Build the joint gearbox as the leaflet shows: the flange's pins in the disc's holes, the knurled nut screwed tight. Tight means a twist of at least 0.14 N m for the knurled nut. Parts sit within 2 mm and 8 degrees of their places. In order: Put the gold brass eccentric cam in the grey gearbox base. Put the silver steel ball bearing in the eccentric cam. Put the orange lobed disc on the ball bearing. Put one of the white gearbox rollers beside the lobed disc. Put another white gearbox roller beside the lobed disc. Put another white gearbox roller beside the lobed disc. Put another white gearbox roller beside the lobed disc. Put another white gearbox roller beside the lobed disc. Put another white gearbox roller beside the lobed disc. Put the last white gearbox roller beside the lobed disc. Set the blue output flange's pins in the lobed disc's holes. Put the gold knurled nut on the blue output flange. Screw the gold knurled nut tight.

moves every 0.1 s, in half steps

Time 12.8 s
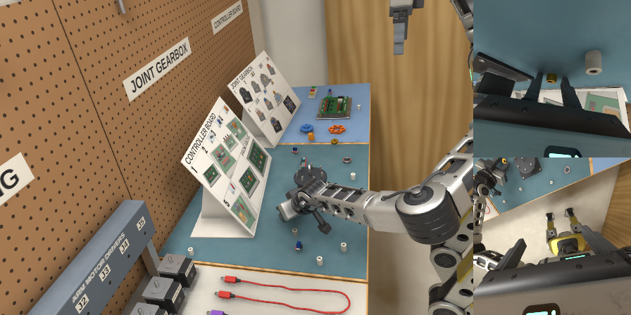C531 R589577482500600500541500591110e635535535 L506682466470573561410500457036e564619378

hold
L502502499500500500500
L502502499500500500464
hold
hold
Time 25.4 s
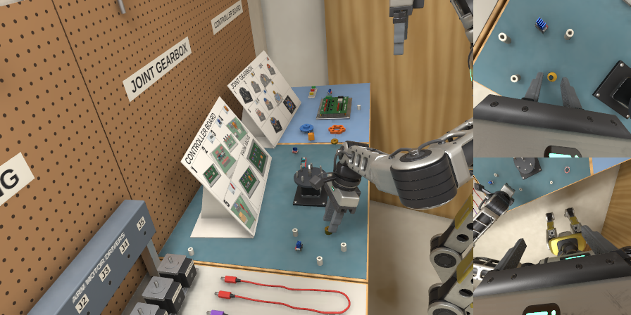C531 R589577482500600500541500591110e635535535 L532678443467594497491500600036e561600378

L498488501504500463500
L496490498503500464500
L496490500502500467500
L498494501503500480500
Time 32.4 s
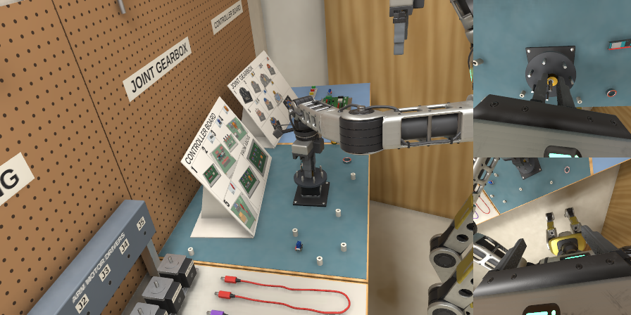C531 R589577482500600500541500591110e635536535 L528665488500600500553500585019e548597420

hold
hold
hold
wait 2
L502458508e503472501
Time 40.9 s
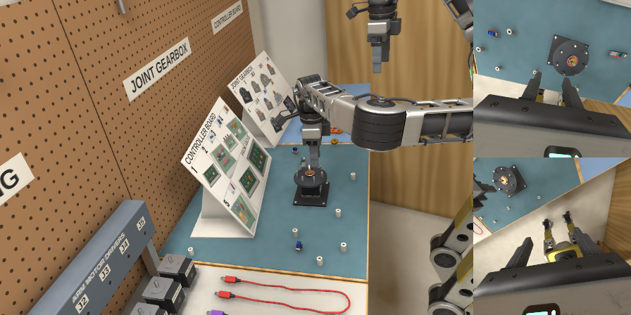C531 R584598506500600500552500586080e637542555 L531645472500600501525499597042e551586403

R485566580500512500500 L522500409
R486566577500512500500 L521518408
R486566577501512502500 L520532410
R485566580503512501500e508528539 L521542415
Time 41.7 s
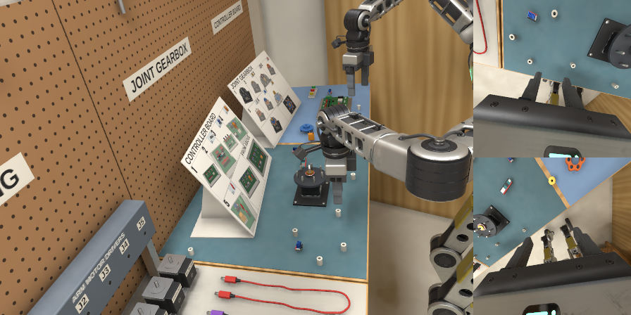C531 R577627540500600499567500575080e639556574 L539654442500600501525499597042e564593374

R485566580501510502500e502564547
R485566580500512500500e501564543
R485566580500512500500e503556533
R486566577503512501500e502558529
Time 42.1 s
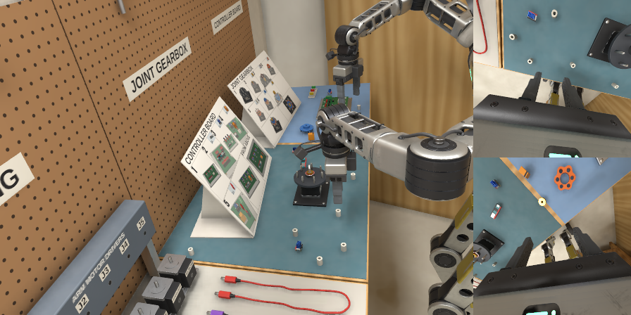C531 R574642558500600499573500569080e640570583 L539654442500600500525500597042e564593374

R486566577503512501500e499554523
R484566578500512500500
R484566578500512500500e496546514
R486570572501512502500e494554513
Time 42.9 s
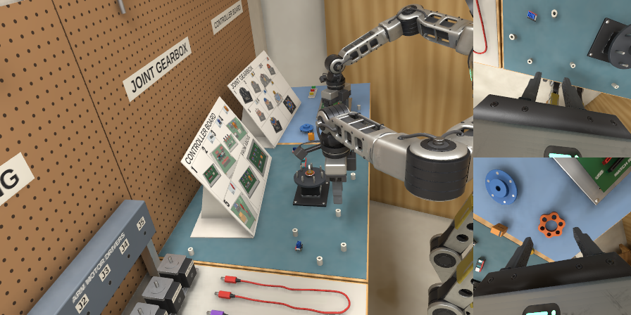C531 R569673584500600500581500558080e636591588 L539654442500600500525500597042e564593374

hold
hold
hold
hold
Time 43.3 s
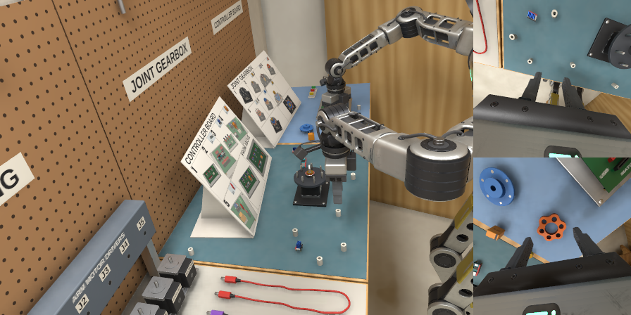C531 R569674584500600500581500558080e636591588 L539654442500600500525500597042e564593374

R499518498
R501534497500498500500
R499538498
R500532500500498500500
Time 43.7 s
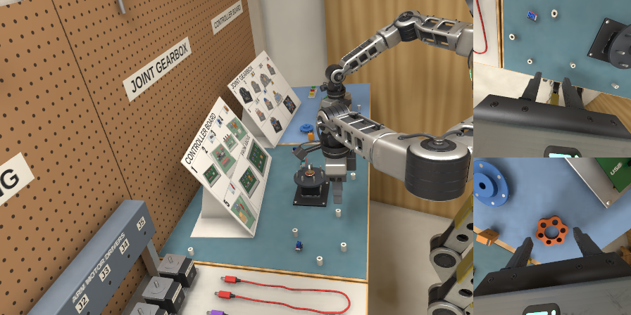C531 R569680583500600500581500559080e634594588 L539654442500600500525500597042e564593374

R500522500
R500512500
hold
hold
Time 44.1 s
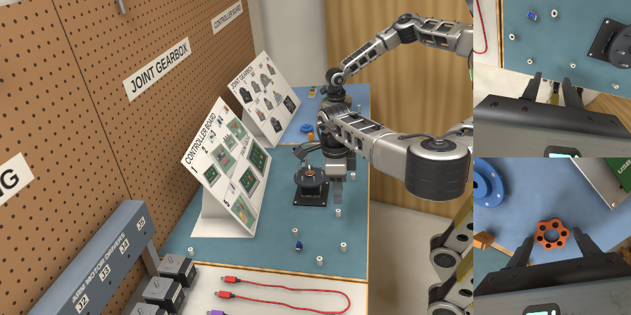C531 R569683583500600500580500560080e634596587 L539654442500600500525500597042e564593374

R500500500500500500460
R500500500500500500460
R500500500500500500460
R500500500500500500490
R500500500500500500490
R500500500500500500490
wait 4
R500456500
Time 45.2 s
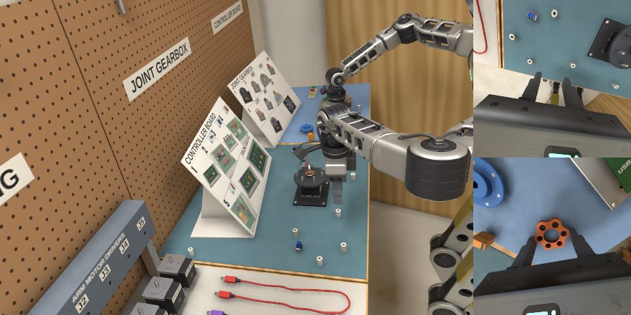C531 R569683583500600500580500560065e634596587 L539654442500600500525500597042e564593374

R500412500
R499394498
R502404499
R500442500e508470498
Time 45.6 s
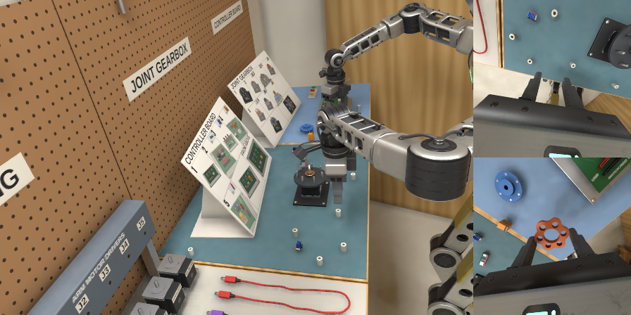C531 R569663583500600500580500560065e639587589 L539654442500600500525500597042e564593374

R500480500
hold
hold
B500500501
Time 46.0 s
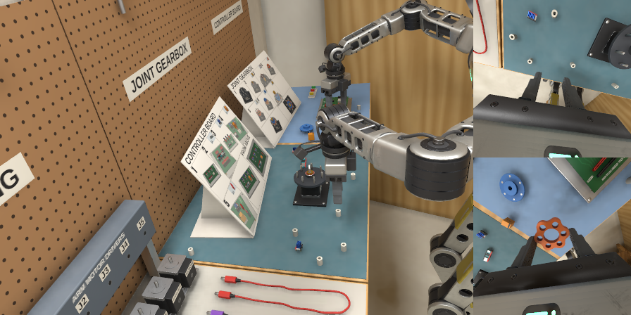C531 R569661583500600500580500560065e639586588 L539654442500600500525500597042e564593374

B500500511
B500500528
R498500497 L501500497 B500500544
L500500496500498500500 B500500551
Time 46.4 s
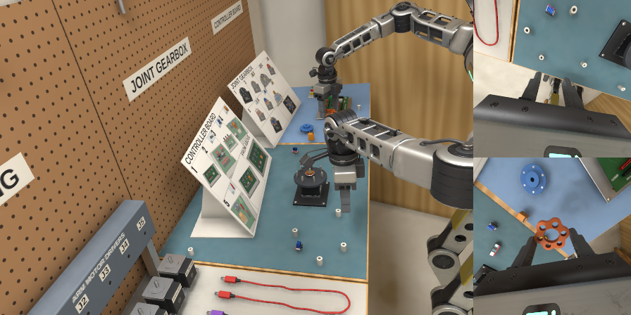C531 R558661574500600500574500567065e629586586 L542654431500600500515500599042e571593368

B500500547
B500500532
B500500513
R502500503 L500500504
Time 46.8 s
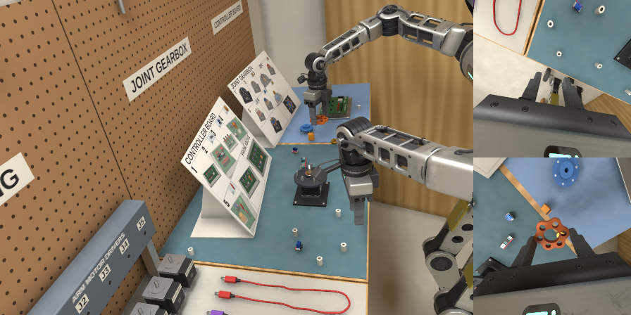C531 R550661566500600500569500573065e617586583 L545654421500600500507500600042e581593359

hold
hold
hold
hold
R500500500500502500500
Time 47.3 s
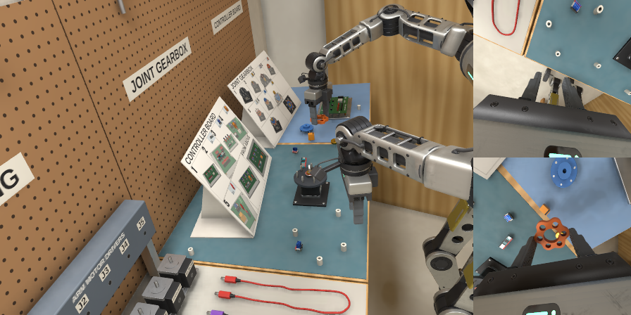C531 R550661566500600500569500573065e618586583 L545654422500600500507500600042e581593360

R499500498500504500500
R496498498500508500500
R493496495500512500500
R492496493500516500500
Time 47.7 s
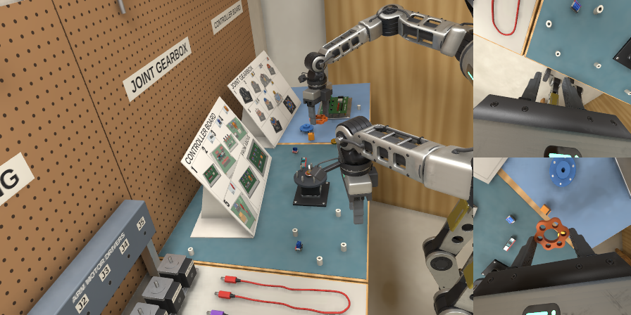C531 R549660566500600500574500567065e617585583 L545654422500600500507500600042e581593360

R491496492500518500500
R490494490500522500500
R488494486500528500500e490506494
R485494486500532500500e489506493
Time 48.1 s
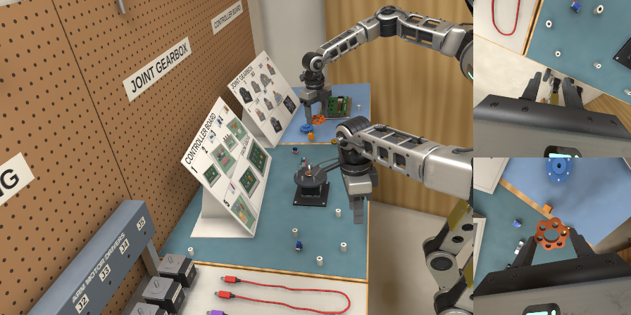C531 R547659563500600500585500552065e615586581 L545654422500600500507500600042e581593360

R485494486500534500500e485504490
R483490482500536500500e484502488
R484490479500540500500e483500487
R483492478500544500500e480504486
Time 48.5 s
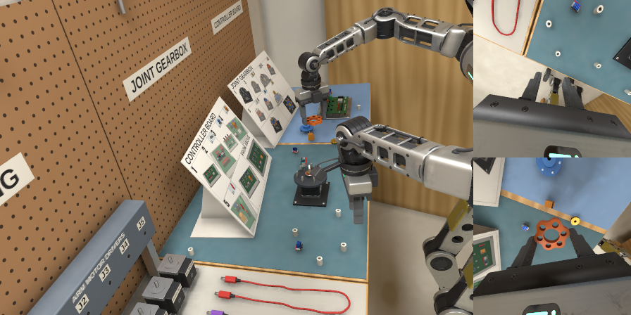C531 R543657559500600500597500525065e611586579 L545654422500600500507500600042e581593360

R479490475500546500500e482504485
R478490473500548500500e481504483
R479490471500552500500e480502481
R480490470501554502500e480502481
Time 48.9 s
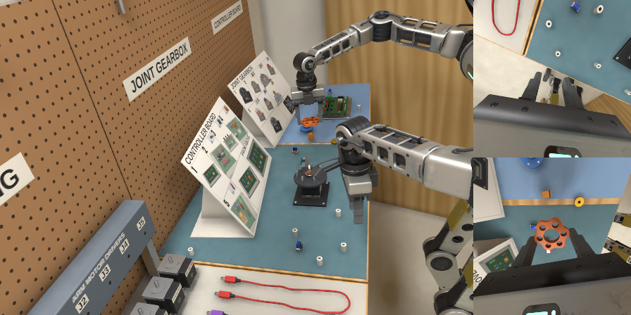C531 R539655553500600500599500487065e607587575 L545654422500600500507500600042e581593360

R481490467501556502500e480504481
R480490465500558500500e478504478
R479490463500560500500e477506476
R481490462500562500500e477508476
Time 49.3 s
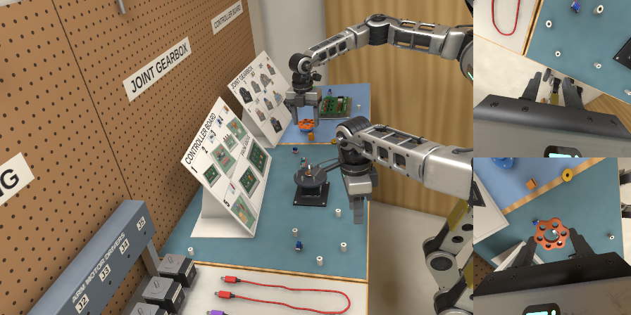C531 R535653545500600500584500446065e602588570 L545654422500600500507500600042e581593360

R483490462500564500500e479504475
R482490460498564501500e478502473
R482490457500564500500e480504472
R484490456500566500500e480506472
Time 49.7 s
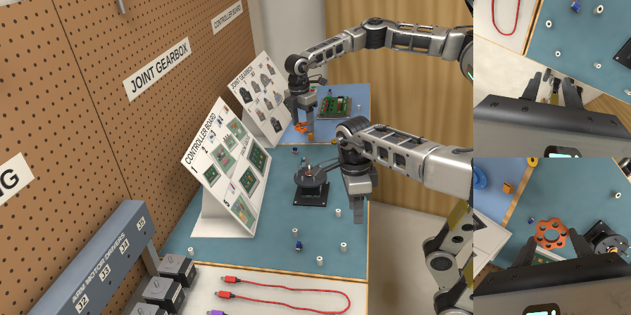C531 R531651536501600500549500413065e597589564 L545654422500600500507500600042e581593360

R484492456500566500500e482508473
R487492457500566500500e482506473
R489492456501566502500e482504473
R490494455500566500500e484506472
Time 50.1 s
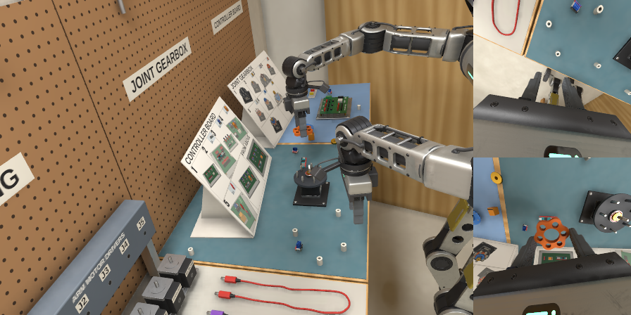C531 R528649527500600500501500400065e593590558 L545654422500600500507500600042e581593360

R490494455500566500500e482506469
R491494457500564500500e486504471
R493494456500562500500e486506471
R496494456500562500500e487508473
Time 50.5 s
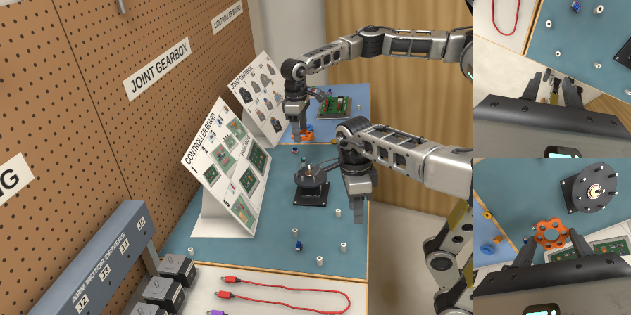C531 R526648517501600500455500411065e590591552 L545654422500600500507500600042e581593360

R496494456500562500500e490506474
R497496458500560500500e489504472
R498496460500558500500e493504476
R499496462500556500500e494506478
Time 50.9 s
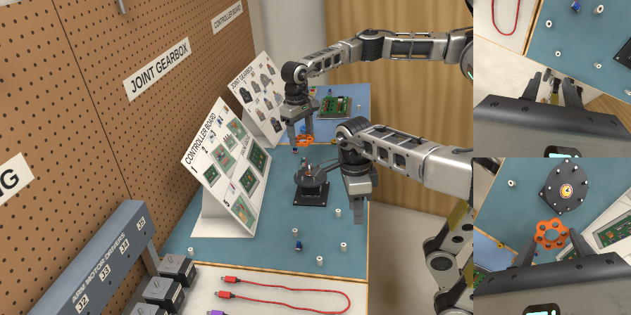C531 R526647508500600500420500440065e588593546 L545654422500600500507500600042e581593360

R500496463500552500500e494504478
R500498463500550500500e493504476
R502498467500548500500e492504477
R503498469500546500500e493506479
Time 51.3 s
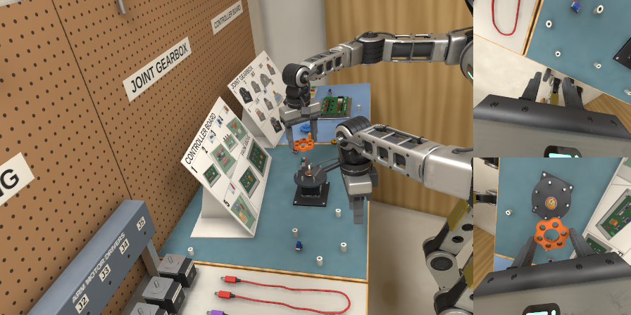C531 R526646500500600500404500473065e586593541 L545654422500600500507500600042e581593360

R504498470500542500500e494506481
R502498471500540500500
R501498474500536500500
R503498477500534500500
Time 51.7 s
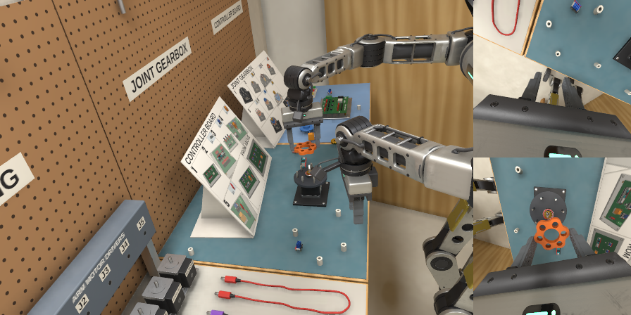C531 R527646494500600500400500502065e585594536 L545654422500600500507500600042e581593360

R504498479500530500500
R503498480500526500500e498508488
R503500485500522500500
R502500487500520500500
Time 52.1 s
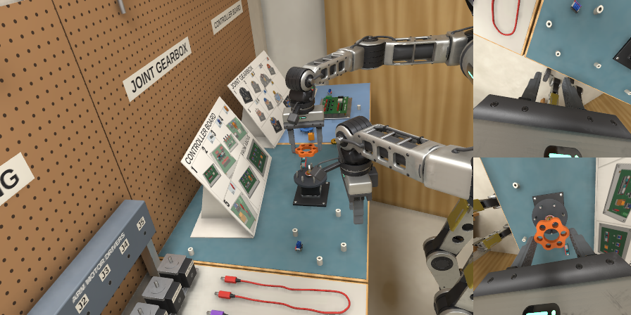C531 R527645490500600500402500521065e585595534 L545654422500600500507500600042e581593360

R503500489500516500500
R502500492500512500500
R502500495500508500500
hold
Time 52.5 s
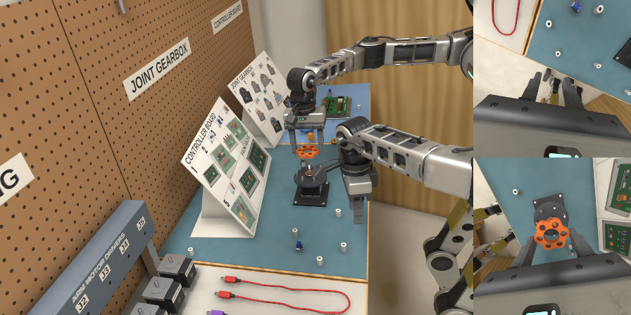C531 R528645489500600500404500529065e584595533 L545654422500600500507500600042e581593360

hold
hold
R500532500
R500562500501502502500
R500566500
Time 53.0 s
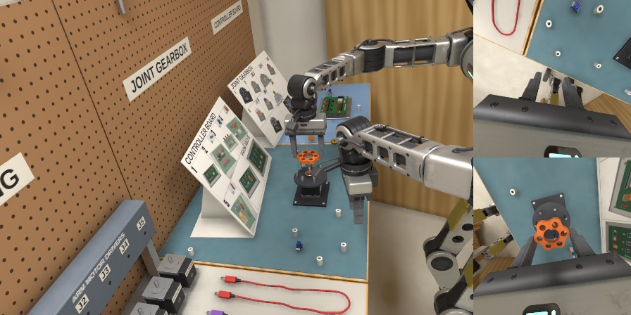C531 R528650489500600500404500530065e584598533 L545654422500600500507500600042e581593360

R500550500498500501500
R500528500
hold
R500500500
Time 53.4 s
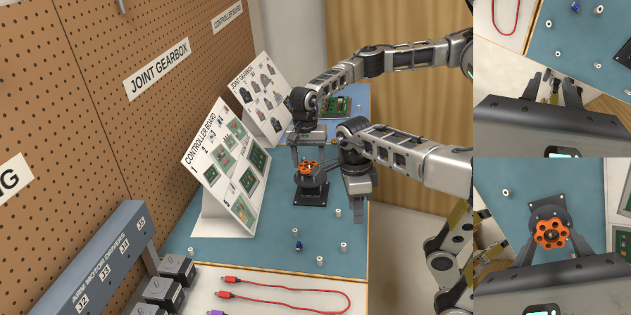C531 R528659489500600500405500530065e584602534 L545654422500600500507500600042e581593360

hold
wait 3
R501506502
R504512502502498499500
R504518502
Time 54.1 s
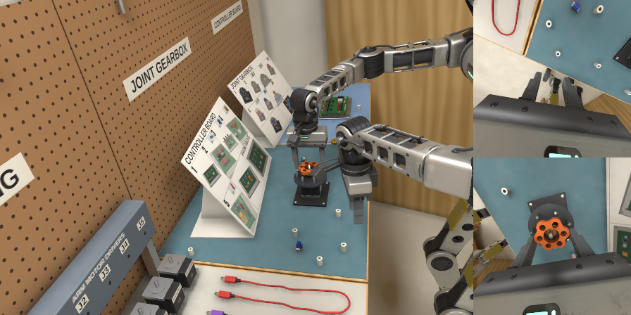C531 R528661489500600500404500529065e584603534 L545654422500600500507500600042e581593360

R500520500
R500518500
R500514500
R500514500
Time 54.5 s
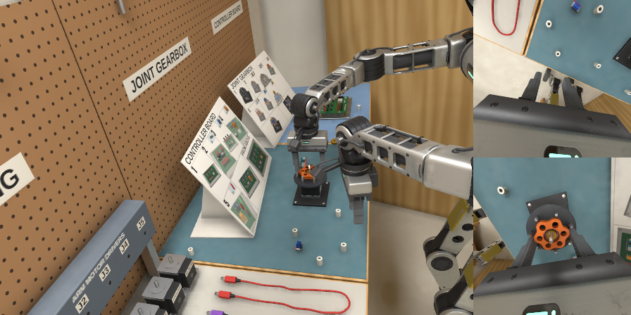C531 R528664489500600500404500529065e584604534 L545654422500600500507500600042e581593360

R500514500
R500508500
hold
hold
R500502500500500500510
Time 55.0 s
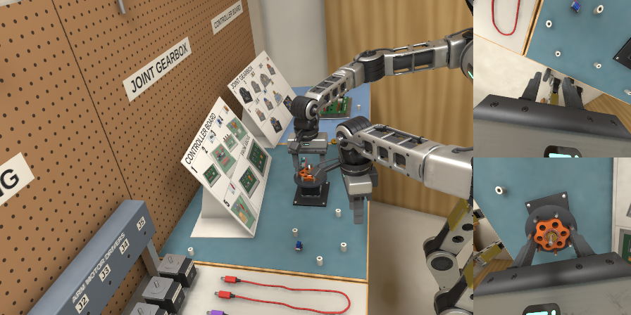C531 R528666489500600500404500529065e584605534 L545654422500600500507500600042e581593360

R500502500500500500508
hold
hold
hold
hold
